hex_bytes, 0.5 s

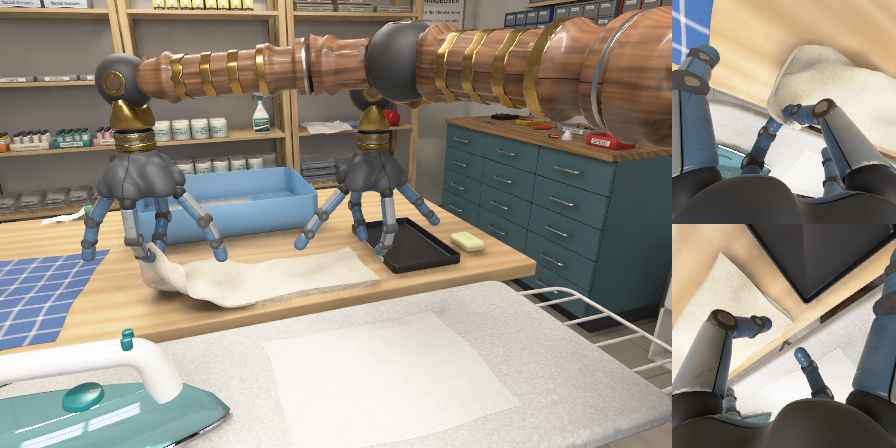R 64 338 817, 0 100 0, 39 0 -92, 54, tips 0 -37 179, 146 0 158, 0 37 179, -146 0 157. L -317 313 708, 0 100 0, 3 0 100, 0, tips 0 12 176, 115 0 177, 5 -8 173, -115 0 177. Camera 424, -1 35 94, 100 2 0

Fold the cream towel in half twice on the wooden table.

7E87F8809800800800B838008008008008008008008008008008008008047F77FC8037FC7DEFFF800800800800800800800800800800800800
